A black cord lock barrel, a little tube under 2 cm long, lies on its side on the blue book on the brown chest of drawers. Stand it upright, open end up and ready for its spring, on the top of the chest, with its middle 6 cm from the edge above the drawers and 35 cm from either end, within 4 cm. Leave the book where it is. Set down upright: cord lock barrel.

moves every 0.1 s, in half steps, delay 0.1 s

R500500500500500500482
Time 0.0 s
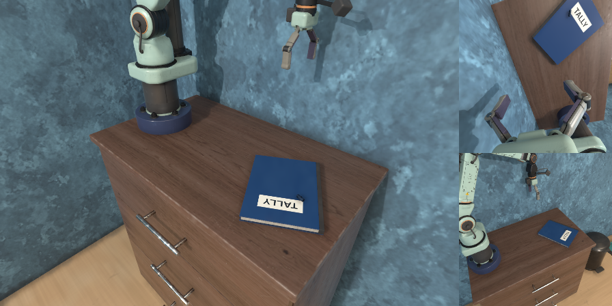C535 R538545399500600500432500427092e483466425

R499506490
R499516473500502500465
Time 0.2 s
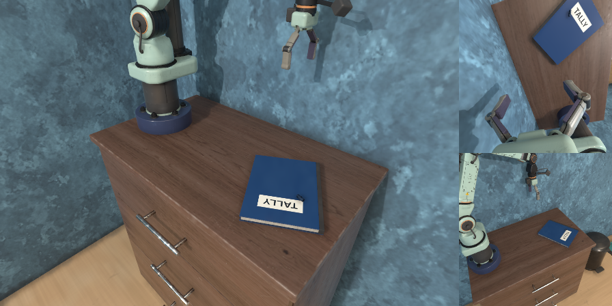C535 R538545399500600500432500427087e483466425

R497534446500506500500
R496548418500510500474
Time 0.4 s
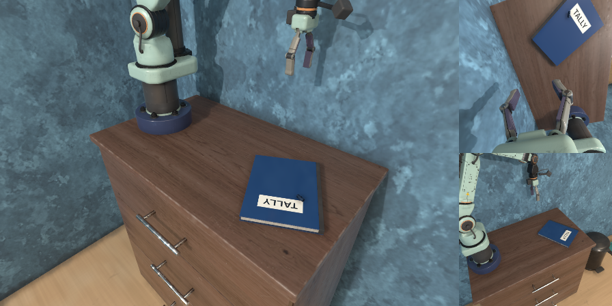C535 R538546397500600500431500427056e483466425

R494560403500512500500
R494566396500512500471
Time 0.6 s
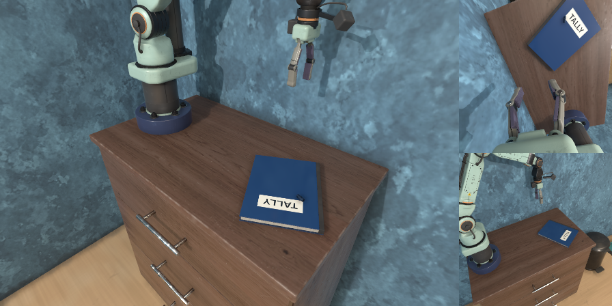C535 R538550390500600500429500429041e485468422

R494568396500512500500
R496570397500514500500
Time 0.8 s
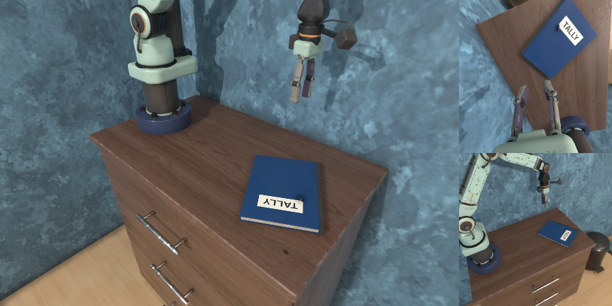C535 R537556381500600500427500432022e488472417

R496572400498514499500
R495576401498516499500
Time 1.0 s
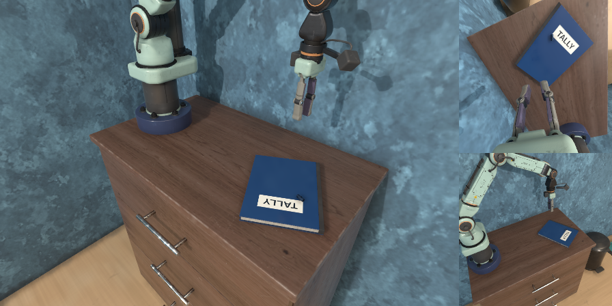C535 R537562372500600501424500435020e491477411

R496580404498518499500
R495584409500522500500
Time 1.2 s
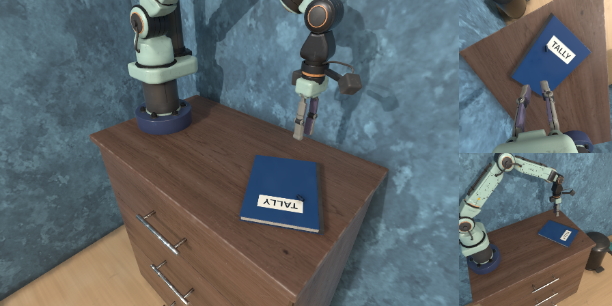C535 R537568364500600500421500438020e493483405

R496582421500522500500
R496576440500522500500
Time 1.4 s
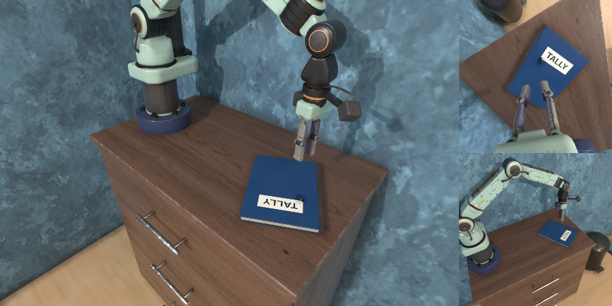C535 R536575356500600500417500444020e495490399

R499560461498518499500
R499544480498514499500
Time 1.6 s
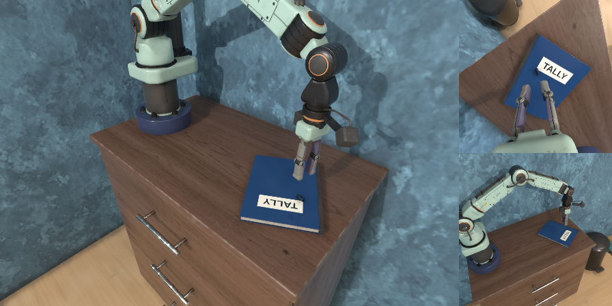C535 R536582351499600501414500449020e496497395

R501526491
R499514497
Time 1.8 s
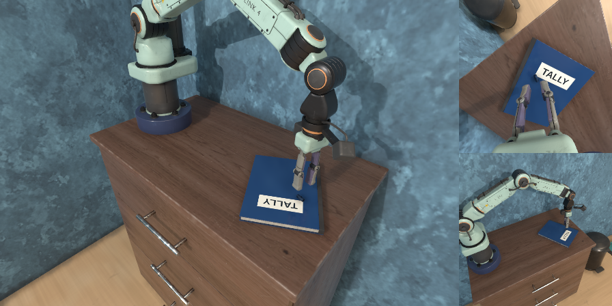C535 R536585349500600500412500452020e496501393

hold
R500502500
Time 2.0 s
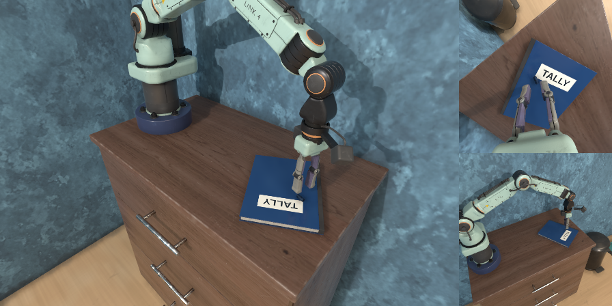C535 R536587349500600500412500453020e497502392

hold
hold
R499508502495498497494
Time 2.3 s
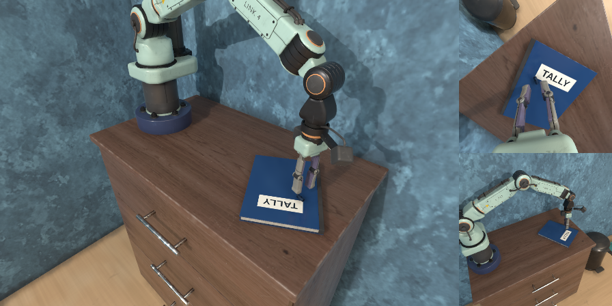C535 R536587349500600500412500453020e497502392

R498514503488494492500
R496522507480492490500
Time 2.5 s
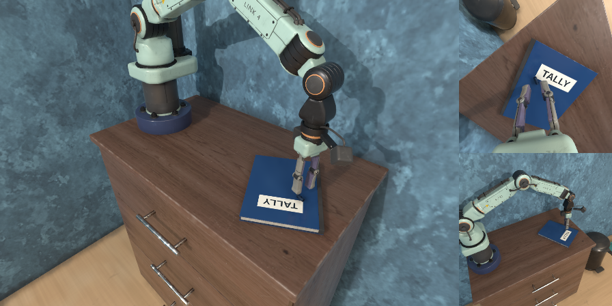C535 R536587349501600499412500452019e497502392

R496526507479490489500
R496526507480490490500
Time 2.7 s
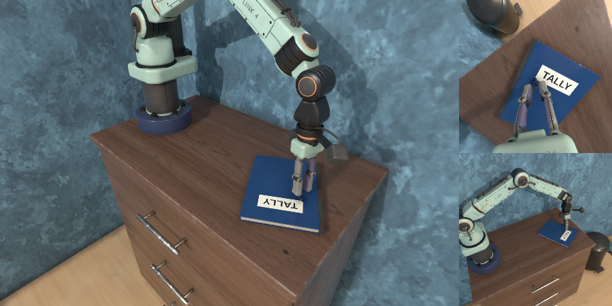C535 R536589350504600493413500450014e497500394

R496522502487492491500
R499516502
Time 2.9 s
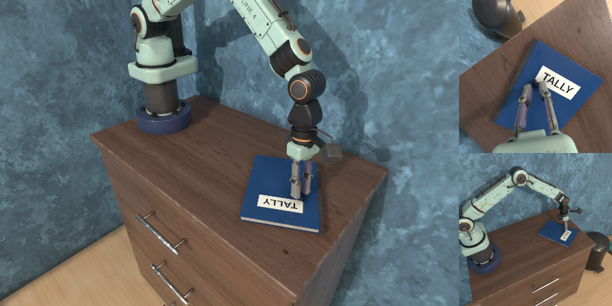C535 R535592350507599487415500448014e497498395

R500512500
hold
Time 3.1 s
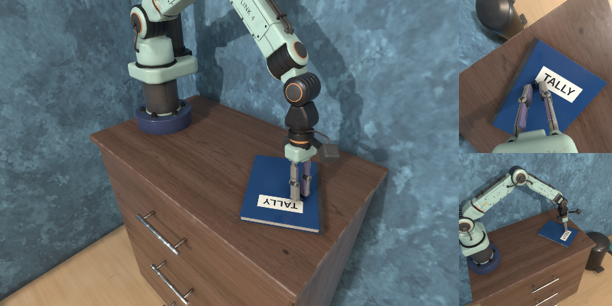C535 R535593350509599486416500446014e497498396

hold
hold
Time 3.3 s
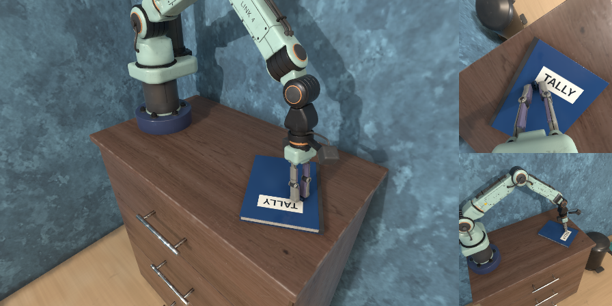C535 R535593350509599486416500446014e498498395

R500500500500500500495
hold
R500500500500500500495
hold
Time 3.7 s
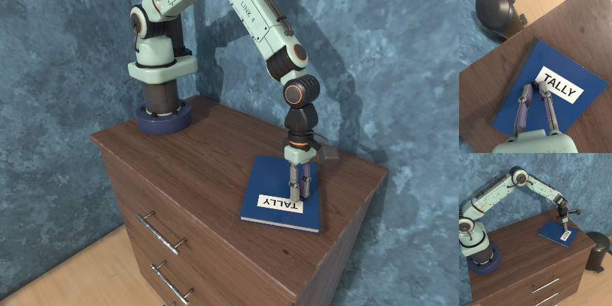C535 R535593350509599486416500446011e498498395

R500500500500500500497
hold
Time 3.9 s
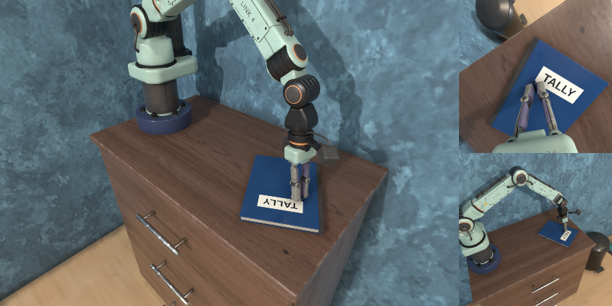C535 R535593350509599486416500446007e498498395

hold
hold
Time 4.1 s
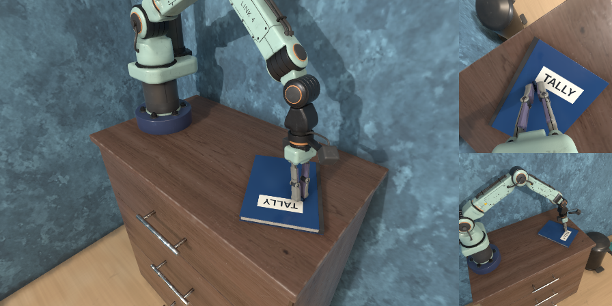C535 R535593350509599486416500446007e498498395

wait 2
R500500500498500499500
hold
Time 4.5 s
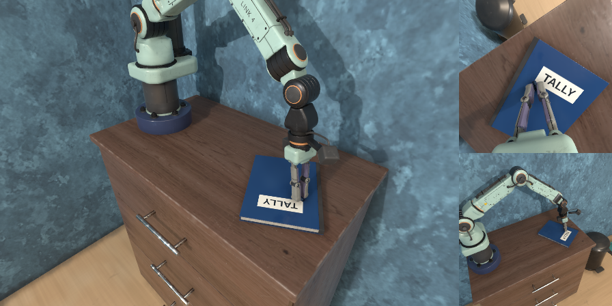C535 R535593350509599486416500446007e498498395

hold
hold
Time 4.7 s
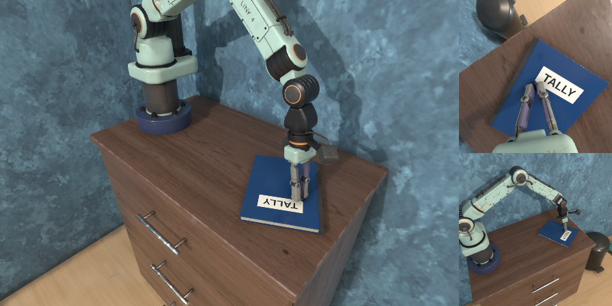C535 R535593350510598485416500446006e497498396

R497496501507504500500
R494490501516510501500
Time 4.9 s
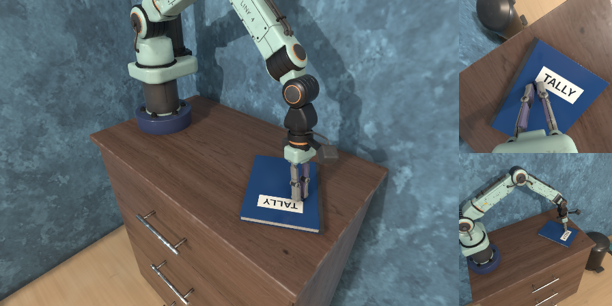C535 R535593350510598485416500446006e498498396

R484484502526516500500
R475478505533522500500
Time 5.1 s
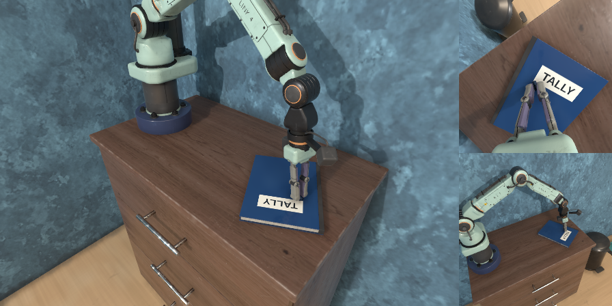C535 R535593350509599490414503449006e497498395

R463478509539524499500
R456478512540526500500
